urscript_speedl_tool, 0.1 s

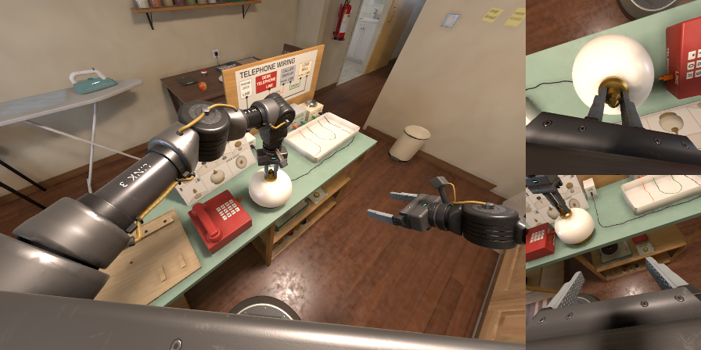R 382 477 295, -42 64 64, 84 0 55, 110. L 34 547 492, 0 100 1, -98 0 -18, 25. Base. Head 5 49. Camera 705, 0 75 66, 100 0 0

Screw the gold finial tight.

speedl(in_tool([0.000, 0.000, 0.000, 0.00, 0.00, 0.00]), a=5) # right
rq_move(1) # right
speedl(in_tool([0.008, -0.005, -0.002, 0.02, 0.04, 0.06]), a=5) # left
rq_move(208) # left
set_base([0.000, 0.000, 0.00])
set_head([0.00, 0.00])
